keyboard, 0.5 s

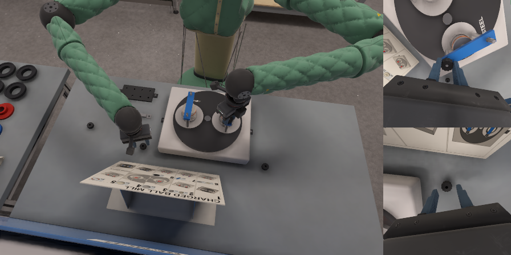R -208 856 354, 0 100 0, -98 0 -20, 44. L 144 721 399, 0 100 0, 80 0 60, 27. Base. Camera 903, 0 89 45, 100 0 0

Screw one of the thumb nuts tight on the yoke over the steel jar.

L> e59 x27
